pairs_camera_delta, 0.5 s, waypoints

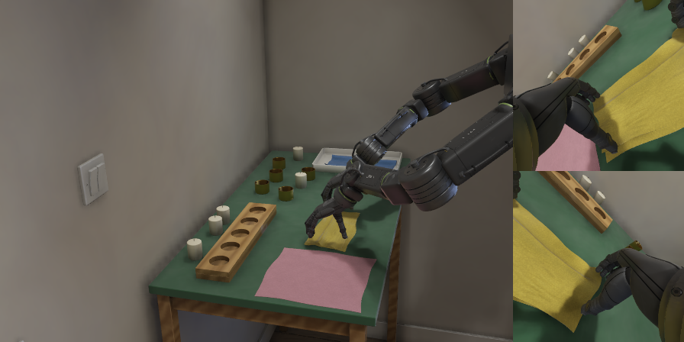R 249 104 1754, 5 94 34, -95 -7 32, 58, tips 10 -1 105, 17 70 105, 4 69 105, -11 71 102, -23 72 92. L 193 171 1579, 5 94 35, 95 6 -32, 78, tips 8 11 103, 17 -80 105, 3 -80 105, -10 -79 102, -23 -79 90. Base. Camera 749, -5 -94 -35

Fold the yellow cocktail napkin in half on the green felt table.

R: position x=-10 y=-6 z=-1 rotation rx=+0.0 ry=+0.0 rz=-0.1 grip=-18 thumb thumb_x=+3 thumb_y=+14 thumb_z=+0 index index_x=+0 index_y=-5 index_z=+1 middle middle_x=+0 middle_y=-5 middle_z=+0 ring ring_x=+0 ring_y=-6 ring_z=+0 little little_x=+0 little_y=-6 little_z=+0 | L: position x=-12 y=-6 z=+1 rotation rx=+0.0 ry=+0.0 rz=-0.1 grip=-34 thumb thumb_x=+5 thumb_y=-20 thumb_z=+2 index index_x=+0 index_y=+16 index_z=+0 middle middle_x=+0 middle_y=+16 middle_z=+0 ring ring_x=+0 ring_y=+14 ring_z=+0 little little_x=-1 little_y=+8 little_z=+1 | base forward=+0 left=+0 turn_left=+0.0
